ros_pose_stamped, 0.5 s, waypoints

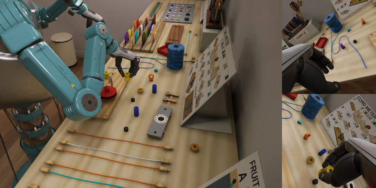R 422 -185 124, 0 0 -100, 97 -24 0, 12, tips 16 31 124, 22 56 125, 4 62 126. L 425 188 163, 0 0 -100, -96 29 0, 32, tips 15 -23 124, 22 -70 125, 4 -71 125. Base. Camera 79 -971 643, 37 72 -59, 88 -47 -1
right_pose: {position: {x: 0.4218, y: -0.1846, z: 0.1239}, orientation: {x: 0.786, y: 0.618, z: 0.000, w: 0.001}}
right_gripper: {position: 0.0124}
right_thumb: {thumb_x: 0.0159, thumb_y: 0.0314, thumb_z: 0.1240}
right_index: {index_x: 0.0215, index_y: 0.0559, index_z: 0.1245}
right_middle: {middle_x: 0.0042, middle_y: 0.0618, middle_z: 0.1257}
left_pose: {position: {x: 0.4254, y: 0.1885, z: 0.1632}, orientation: {x: 0.594, y: -0.804, z: 0.003, w: 0.001}}
left_gripper: {position: 0.0325}
left_thumb: {thumb_x: 0.0147, thumb_y: -0.0232, thumb_z: 0.1243}
left_index: {index_x: 0.0216, index_y: -0.0704, index_z: 0.1250}
left_middle: {middle_x: 0.0037, middle_y: -0.0708, middle_z: 0.1246}
base: {forward: 0.0000, left: 0.0000, turn_left: 0.000}

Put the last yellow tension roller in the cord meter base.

right_pose: {position: {x: 0.4041, y: -0.0903, z: 0.1232}, orientation: {x: 0.753, y: 0.658, z: 0.001, w: 0.000}}
right_gripper: {position: 0.0006}
right_thumb: {thumb_x: 0.0153, thumb_y: 0.0400, thumb_z: 0.1220}
right_index: {index_x: 0.0211, index_y: 0.0542, index_z: 0.1242}
right_middle: {middle_x: 0.0047, middle_y: 0.0546, middle_z: 0.1225}
left_pose: {position: {x: 0.4255, y: 0.1885, z: 0.1632}, orientation: {x: 0.594, y: -0.805, z: 0.003, w: 0.001}}
left_gripper: {position: 0.0323}
left_thumb: {thumb_x: 0.0148, thumb_y: -0.0229, thumb_z: 0.1243}
left_index: {index_x: 0.0216, index_y: -0.0705, index_z: 0.1250}
left_middle: {middle_x: 0.0037, middle_y: -0.0709, middle_z: 0.1246}
